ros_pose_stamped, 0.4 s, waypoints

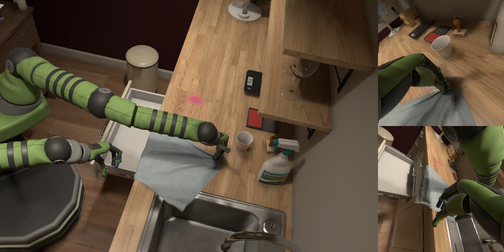R 576 345 1028, 24 18 -95, -29 95 11, 33, tips 15 17 147, 23 64 144, 6 65 144. L 682 765 933, 9 -4 -99, 38 -92 7, 0, tips 13 -33 146, 23 -41 144, 6 -44 145. Camera 1200 160 2098, -48 40 -79, 54 84 10
right_pose: {position: {x: 0.5757, y: 0.3445, z: 1.0277}, orientation: {x: -0.139, y: 0.979, z: 0.073, w: 0.132}}
right_gripper: {position: 0.0327}
right_thumb: {thumb_x: 0.0148, thumb_y: 0.0168, thumb_z: 0.1469}
right_index: {index_x: 0.0230, index_y: 0.0644, index_z: 0.1437}
right_middle: {middle_x: 0.0062, middle_y: 0.0645, middle_z: 0.1441}
left_pose: {position: {x: 0.6822, y: 0.7647, z: 0.9326}, orientation: {x: 0.980, y: 0.193, z: 0.041, w: 0.030}}
left_gripper: {position: 0.0000}
left_thumb: {thumb_x: 0.0129, thumb_y: -0.0331, thumb_z: 0.1457}
left_index: {index_x: 0.0228, index_y: -0.0408, index_z: 0.1437}
left_middle: {middle_x: 0.0063, middle_y: -0.0441, middle_z: 0.1446}

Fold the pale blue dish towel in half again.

right_pose: {position: {x: 0.5440, y: 0.3730, z: 1.0181}, orientation: {x: -0.180, y: 0.967, z: 0.101, w: 0.148}}
right_gripper: {position: 0.0326}
right_thumb: {thumb_x: 0.0147, thumb_y: 0.0170, thumb_z: 0.1469}
right_index: {index_x: 0.0228, index_y: 0.0651, index_z: 0.1436}
right_middle: {middle_x: 0.0062, middle_y: 0.0646, middle_z: 0.1441}
left_pose: {position: {x: 0.6804, y: 0.7642, z: 0.9413}, orientation: {x: 0.963, y: 0.210, z: 0.132, w: 0.104}}
left_gripper: {position: 0.0003}
left_thumb: {thumb_x: 0.0168, thumb_y: -0.0586, thumb_z: 0.1421}
left_index: {index_x: 0.0184, index_y: -0.0272, index_z: 0.1366}
left_middle: {middle_x: 0.0058, middle_y: -0.0339, middle_z: 0.1389}
